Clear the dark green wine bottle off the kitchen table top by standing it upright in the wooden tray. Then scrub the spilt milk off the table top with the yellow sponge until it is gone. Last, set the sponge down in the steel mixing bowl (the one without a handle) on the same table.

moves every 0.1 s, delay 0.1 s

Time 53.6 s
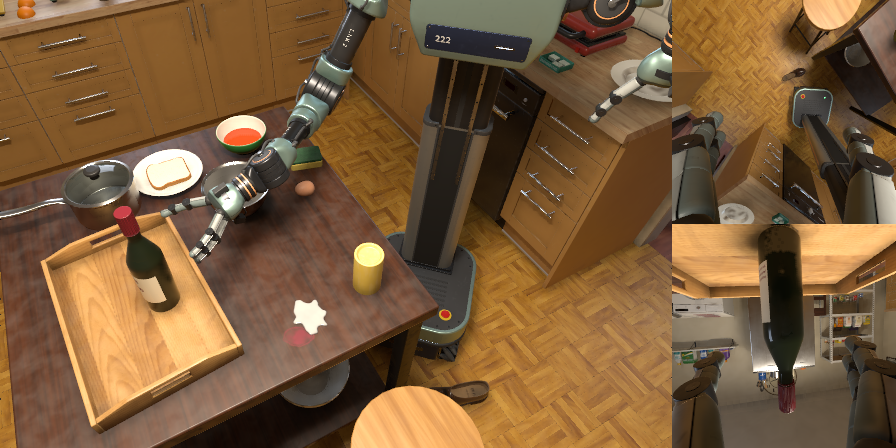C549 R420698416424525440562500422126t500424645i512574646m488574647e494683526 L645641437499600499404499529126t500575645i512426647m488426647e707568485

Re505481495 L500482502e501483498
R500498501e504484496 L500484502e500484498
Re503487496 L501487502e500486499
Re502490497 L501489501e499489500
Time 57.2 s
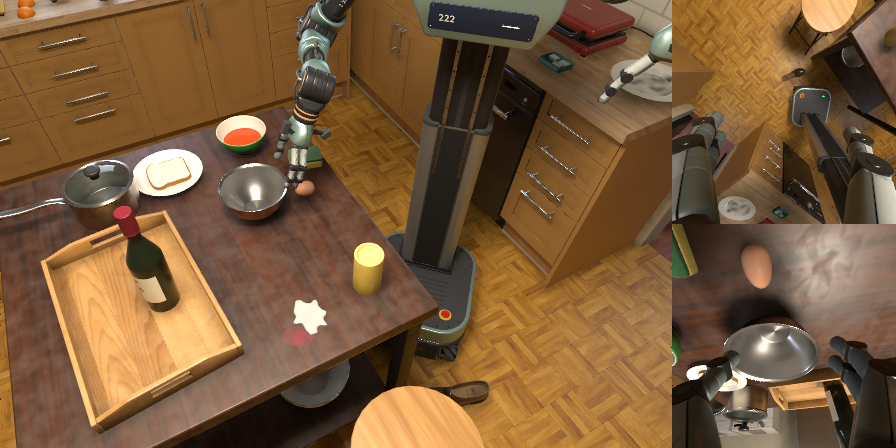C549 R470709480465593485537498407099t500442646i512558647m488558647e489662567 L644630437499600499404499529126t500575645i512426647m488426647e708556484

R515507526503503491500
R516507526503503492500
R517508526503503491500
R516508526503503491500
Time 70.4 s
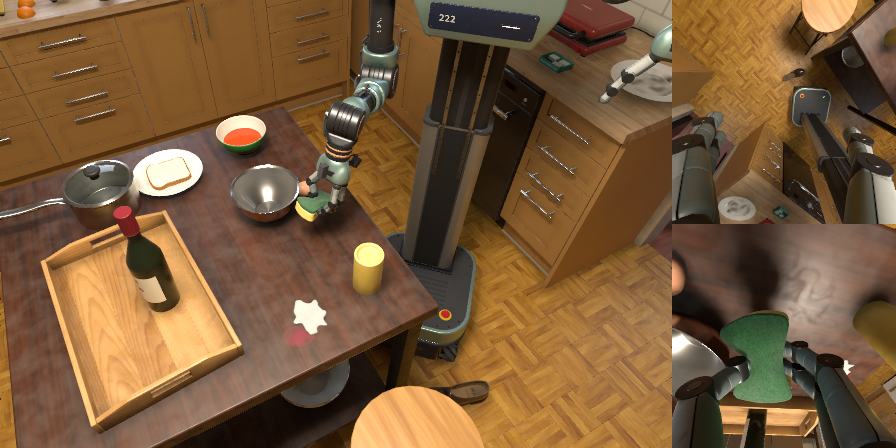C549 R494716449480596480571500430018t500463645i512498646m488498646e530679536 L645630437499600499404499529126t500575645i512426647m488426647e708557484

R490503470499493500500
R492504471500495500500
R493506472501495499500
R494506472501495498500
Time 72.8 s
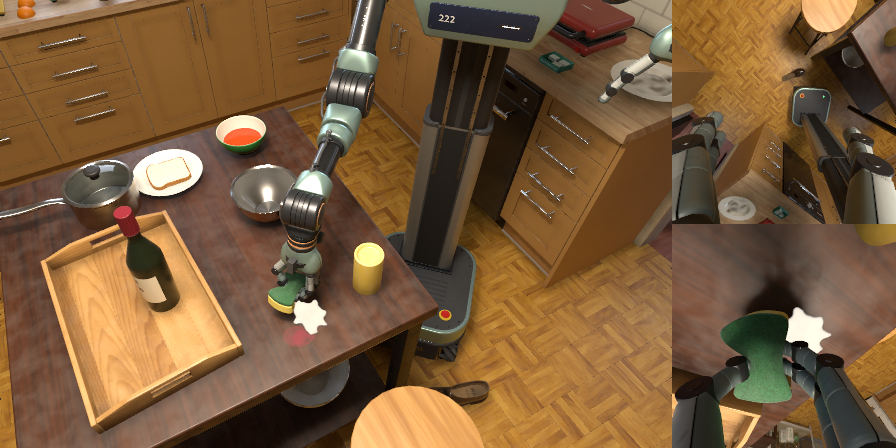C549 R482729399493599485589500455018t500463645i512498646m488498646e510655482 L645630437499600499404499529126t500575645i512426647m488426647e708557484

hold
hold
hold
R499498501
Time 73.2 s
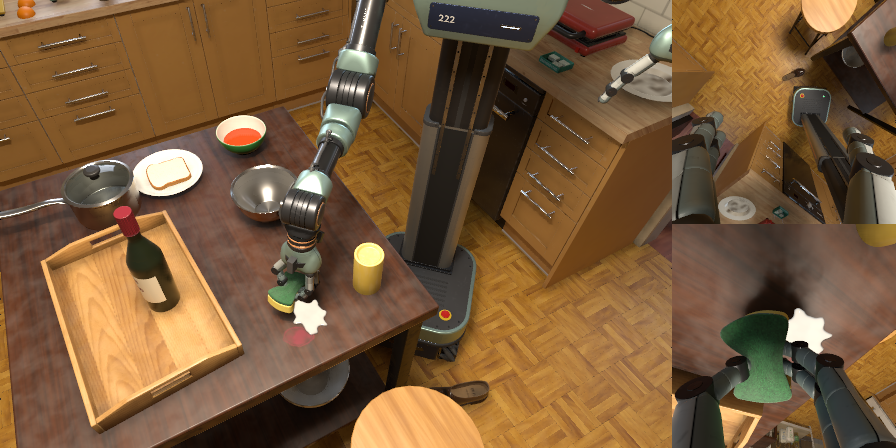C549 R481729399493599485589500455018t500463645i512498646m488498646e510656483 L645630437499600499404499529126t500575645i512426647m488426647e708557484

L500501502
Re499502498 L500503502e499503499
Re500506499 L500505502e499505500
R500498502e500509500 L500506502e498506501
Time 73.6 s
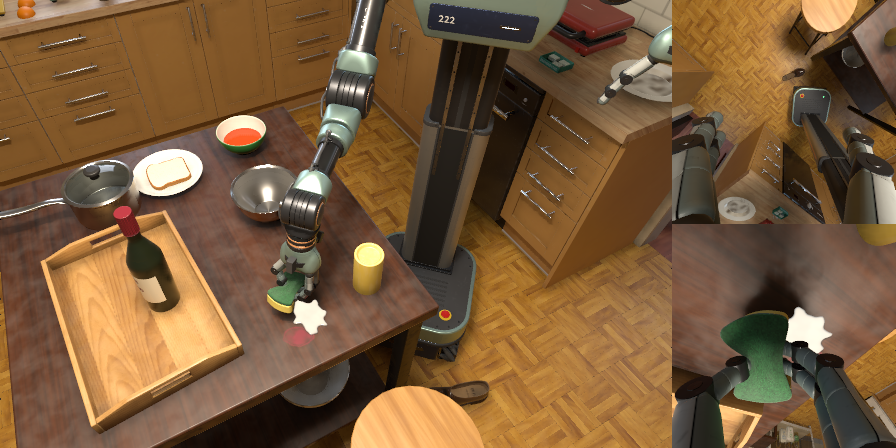C549 R481729399493599485589500455018t500463645i512498646m488498646e510656483 L645632437499600499404499529126t500575645i512426647m488426647e708558484

Re500510500 L500508502e498508500
Re500512500 L500511502e498510500
Re500514500 L500513502e498512500
Re500516499 L501515502e498514500
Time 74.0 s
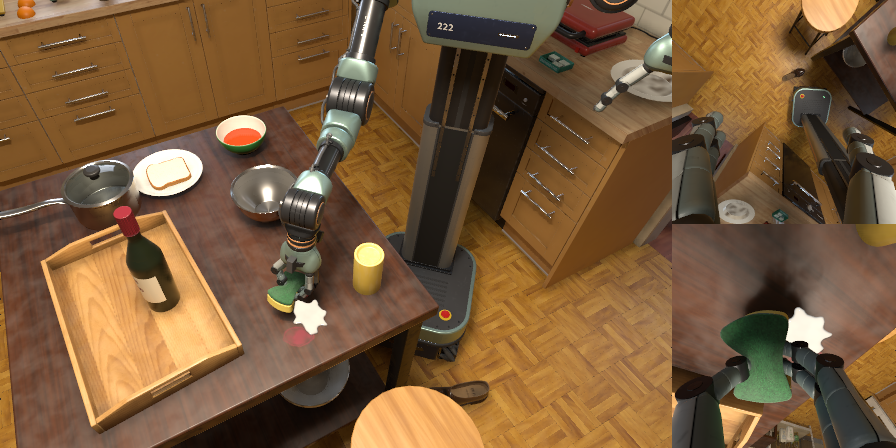C549 R481729399493599485589500455018t500463645i512498646m488498646e510661484 L645636437499600499404499529126t500575645i512426647m488426647e708562484

Re499517499 L500516501e499516500
Re499518499 L500518501e499517500
Re499518498 L500518502e499518500
Re499518498 L500520502e499520500
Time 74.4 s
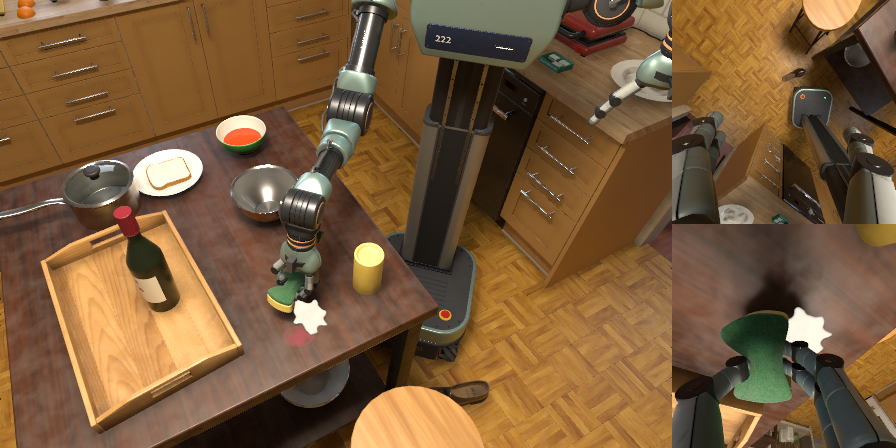C549 R481729399493599485589500455018t500463645i512498646m488498646e510669484 L645644437499600499404499529126t500575645i512426647m488426647e708569484

Re499517497 L500520502e500520499
Re499517497 L500522502e501522498
Re499516496 L501522502e501523498
Re498516496 L501522502e501523498
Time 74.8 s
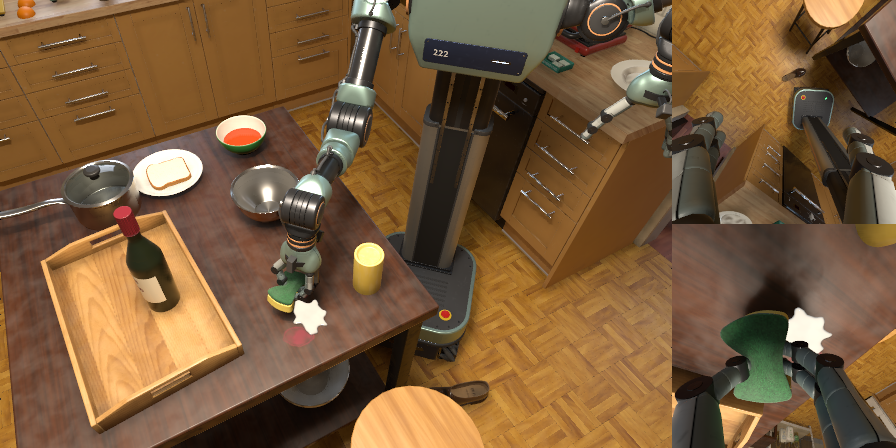C549 R481729399493599485589500455018t500463645i512498646m488498646e510677484 L645653437499600499404499529126t500575645i512426647m488426647e709579483

Re498516496 L500520502e500520499
Re498515495 L500519502e499518500
Re498516495 L500519502e498518500
Re498515495 L500520502e499519500
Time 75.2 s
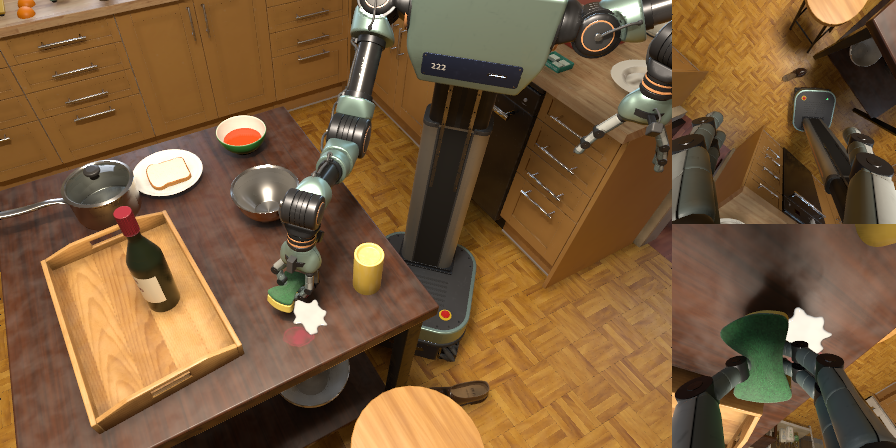C549 R481729399493599485589500455018t500463645i512498646m488498646e510685483 L645662437499600499404499529126t500575645i512426647m488426647e709589483

Re498515495 L500520502e499519500
Re498514494 L500519502e498518500
Re498514494 L500518501e498516501
Re498513494 L500515501e497514502
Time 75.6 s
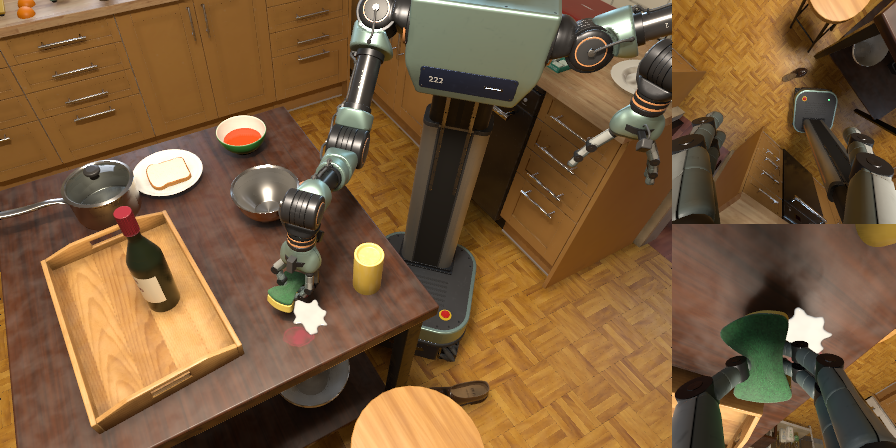C549 R481729399493599485589500455018t500463645i512498646m488498646e509692481 L645671437499600499404499529126t500575645i512426647m488426647e709597483

Re498513494 L500514502e496512503
R500500502e498511494 L500513502e497511503
Re498508495 L500510502e498510501
R500500501e499505496 L500509502e499508500
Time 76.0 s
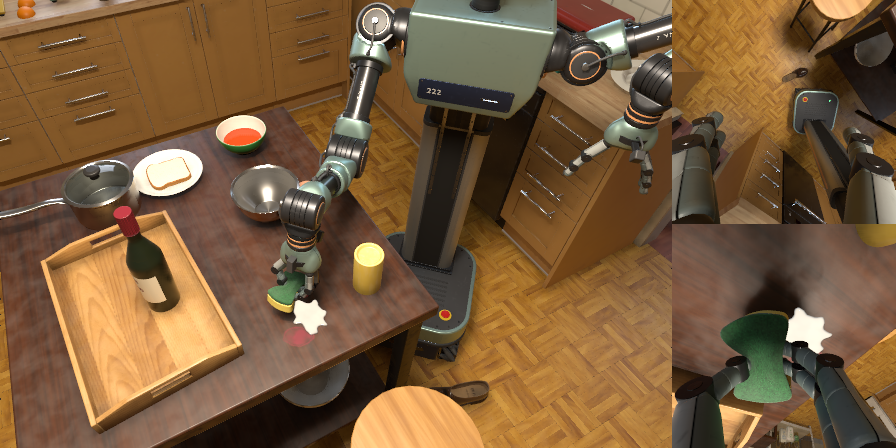C549 R481729399493599485589500455018t500463645i512498646m488498646e509698479 L645677437499600499404499529126t500575645i512426647m488426647e708603484

Re499504497 L500508502e499507499
L500505501e499504499
L500502501e499502499
Le499500500
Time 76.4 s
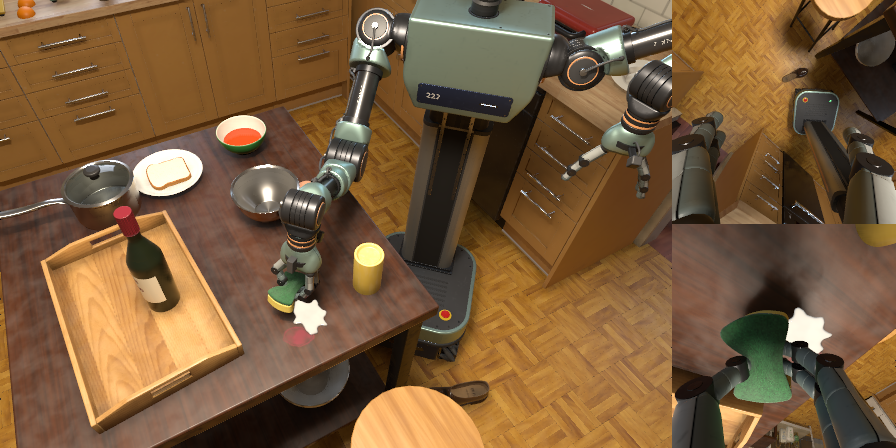C549 R481729399493599485589500455018t500463645i512498646m488498646e509700479 L645680437499600499404499529126t500575645i512426647m488426647e708607484

L500500502
hold
hold
R499505500503500498500
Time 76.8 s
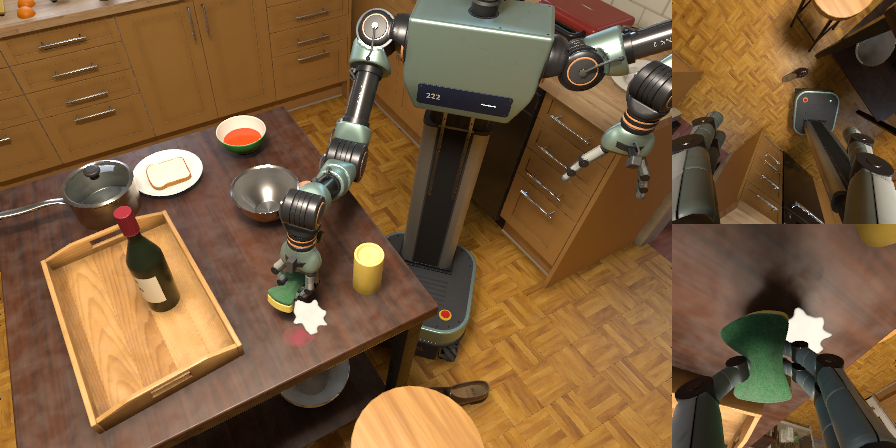C549 R481729399493599485589500455018t500463645i512498646m488498646e509700478 L645680437499600499404499529126t500575645i512426647m488426647e708607484

R498510500506500497500
R497512499507500496500
R498512499507500496500
R499512499507500496500
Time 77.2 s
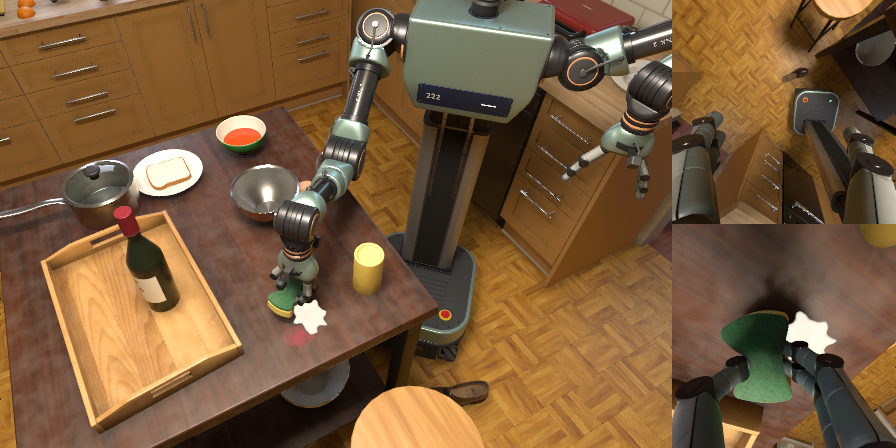C549 R481734398497600493589500455018t500463645i512498646m488498646e507697476 L645680437499600499404499529126t500575645i512426647m488426647e708607484

R499511499506500497500
R499508500
R500506501501500499500
R500505502
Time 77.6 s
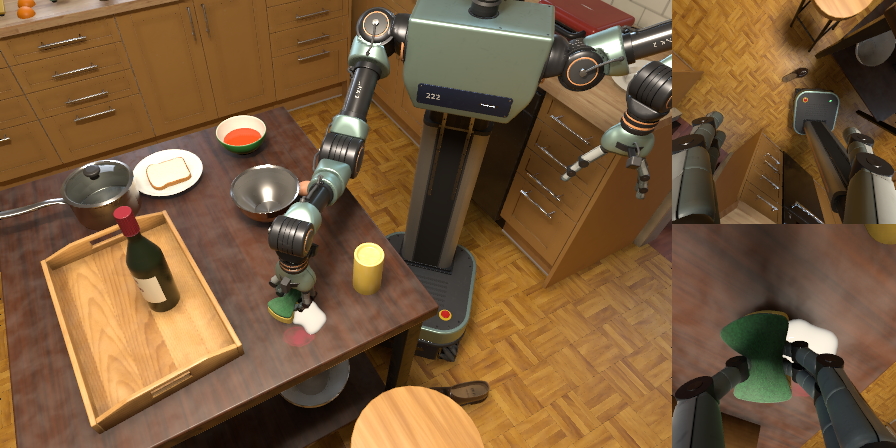C549 R481738398501600501589500455018t500463645i512498646m488498646e506691472 L645680437499600499404499529126t500575645i512426647m488426647e708607484

R499504501
R499505502
R500504502
hold
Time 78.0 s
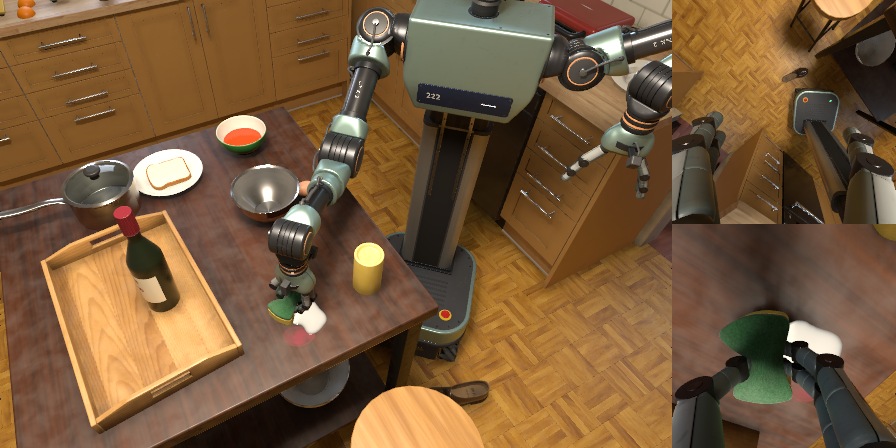C549 R481740398501600501589500455018t500463645i512498646m488498646e505691473 L645680437499600499404499529126t500575645i512426647m488426647e708607484

hold
R500502501500500500500
hold
R501502501
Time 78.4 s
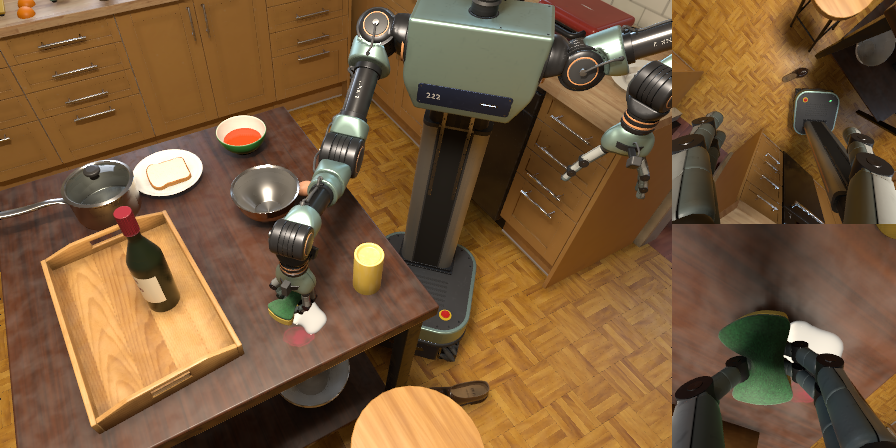C549 R481740398500600501589500455018t500463645i512498646m488498646e506691473 L645680437499600499404499529126t500575645i512426647m488426647e708607484

R507502498
R515501494
R520501491
R520501490
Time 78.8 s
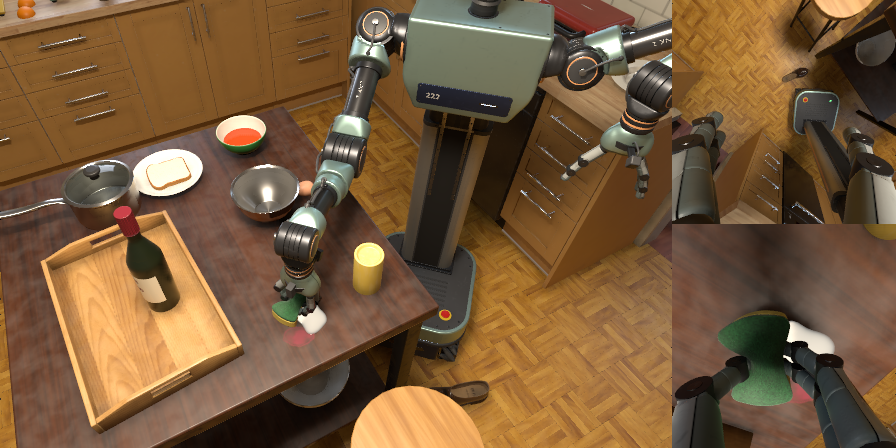C549 R484740396500600501589500455018t500463645i512498646m488498646e507691472 L644680438499600499404499529126t500575645i512426647m488426647e708607484

R520501491
R520502492
R521502492
R520502492
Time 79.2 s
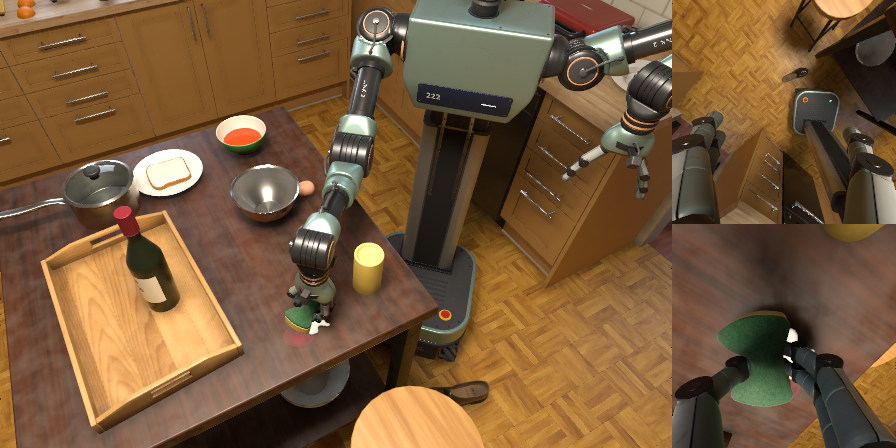C549 R492741392500600501589501455018t500463645i512498646m488498646e512688469 L645680437499600499404499529126t500575645i512426647m488426647e708607484

R521501491
R520501491
R521502491
R517502493
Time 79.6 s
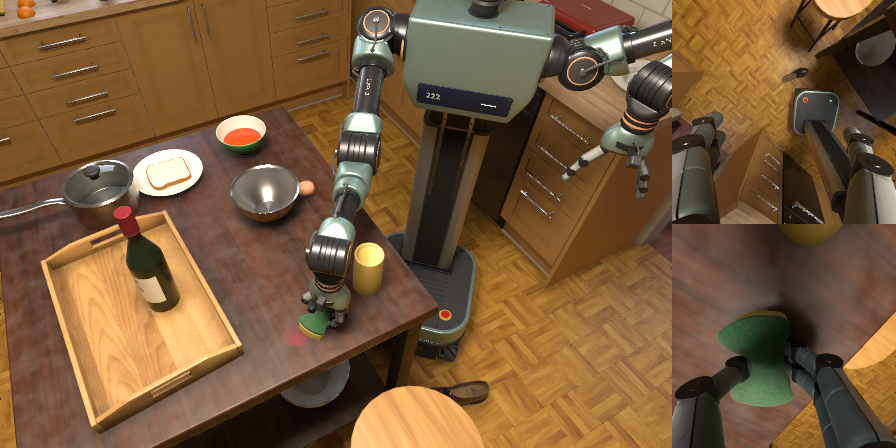C549 R500741388500600501589501455018t500463645i512498646m488498646e516685466 L645680437499600499404499529126t500575645i512426647m488426647e708607484

R505502500
R491502506
R482502511
R479501513
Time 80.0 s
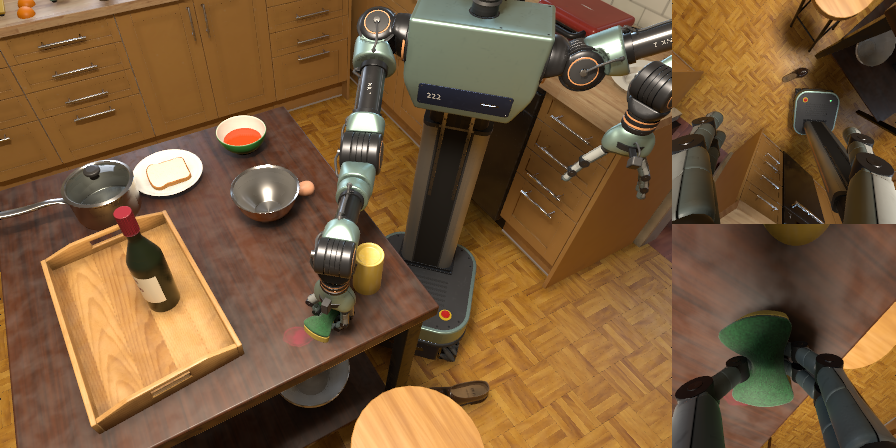C549 R500741388500600501589500455017t500464645i512498646m488498646e517684465 L645680437499600499404499529126t500575645i512426647m488426647e708607484

R479501513
R478501512 L499499502
R479501512
R480501512
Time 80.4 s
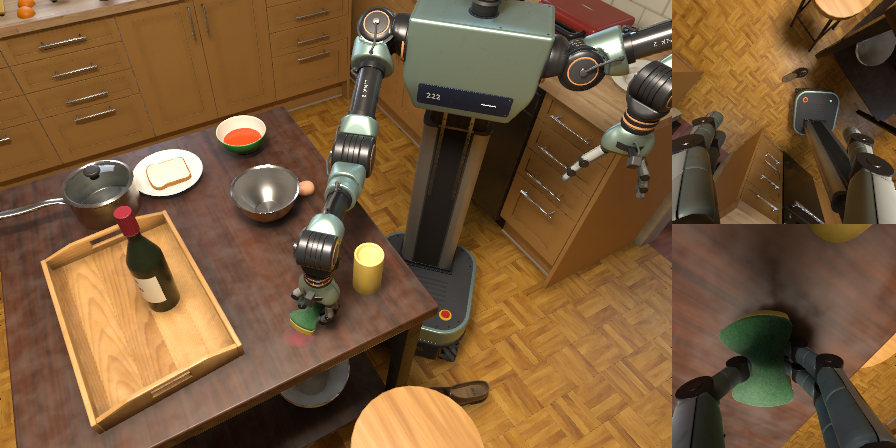C549 R492741392501600500589500455017t500464645i512498646m488498646e513688468 L645680437499600499404499529126t500575645i512426647m488426647e708607484

R480502512
R479502513
R480502513
R482502512
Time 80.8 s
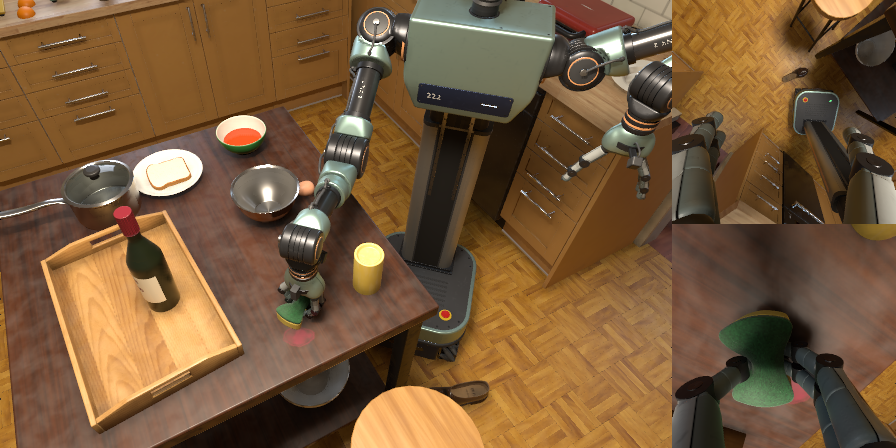C549 R484741396500600500589500455017t500464645i512498646m488498646e508691471 L645680437499600499404499529126t500575645i512426647m488426647e708607484

R494501504
R508501497
R516501492
R519501490
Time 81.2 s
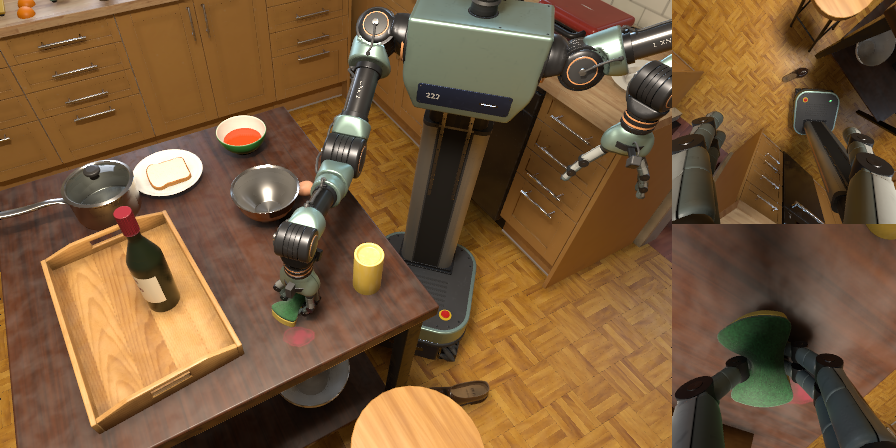C549 R483741397500600501589500455017t500463645i512498646m488498646e507691472 L644680438499600499404499529126t500575645i512426647m488426647e708607484

R521501489 L500499501
R521502490
R520502490
R520501490
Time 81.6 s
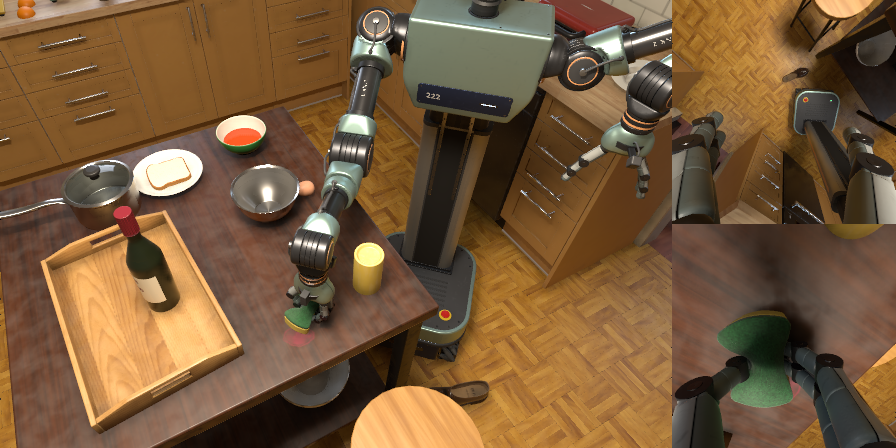C549 R491741392500600501589501455018t500463645i512498646m488498646e511688469 L645680437499600499404499529126t500575645i512426647m488426647e708606484

R520501490
R520501490
R520502490
R518501492
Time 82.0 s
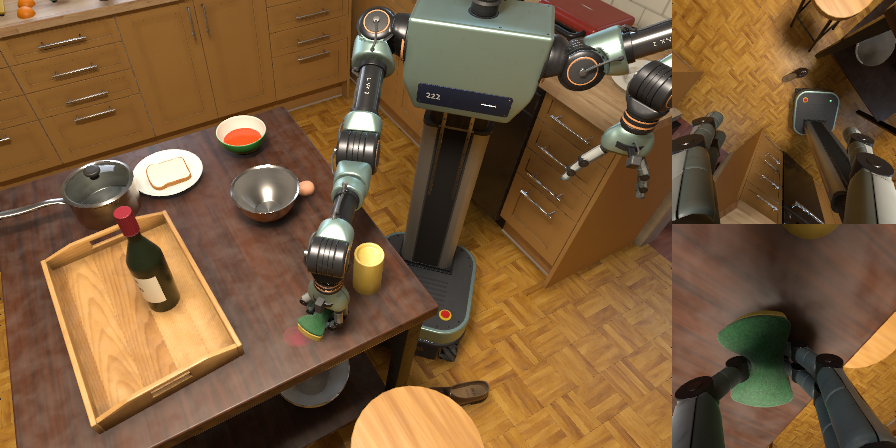C549 R499741387500600501589501455018t500463645i512498646m488498646e515683465 L645680437499600499404499529126t500575645i512426647m488426647e708606484

R505501500
R491502507
R482502512
R479502515 L499499502
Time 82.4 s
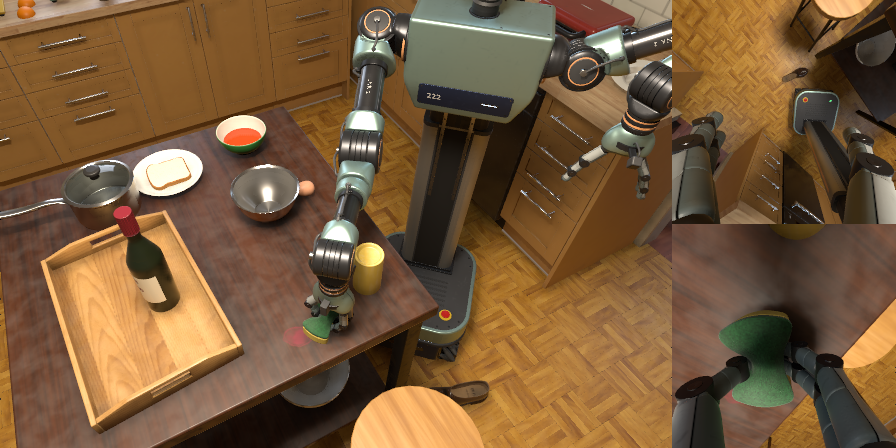C549 R500741387500600501589500455017t500464645i512498646m488498646e516682465 L645680437499600499404499529126t500575645i512426647m488426647e708606484

R478502515
R479502515 L499499502
R478502514
R479502515
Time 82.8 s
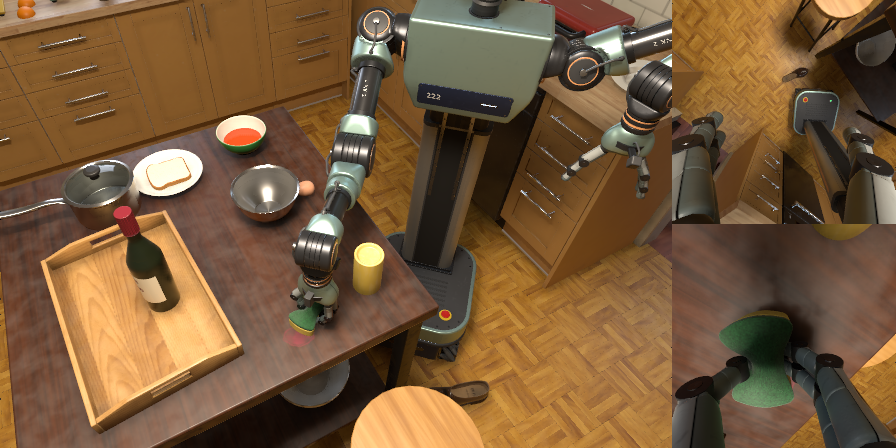C549 R492741392500600500589500455017t500464645i512498646m488498646e512688468 L645680437499600499404499529126t500575645i512426647m488426647e708606484

R479502514
R479502514
R478501515
R480501514
